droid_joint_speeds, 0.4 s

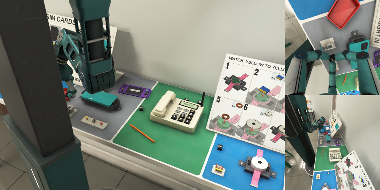R joints -77 -6 106 33 -93 107, 97 264 83, 9 -9 -99, 90 -42 12, 16, tips 0 -18 137, 13 8 136, -14 8 136. Torso joints 841. Base. Camera -268 -554 734, 55 57 -61, 72 -69 0

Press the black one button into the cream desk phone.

[1.40, -0.43, 0.45, 0.12, -0.09, -0.18, 0.99, 0.000, 0.000, 0.000, 0.000, 0.000, 0.000, 0.000, 0.000, 0.000, 0.000, 0.000, 0.000, 0.000]
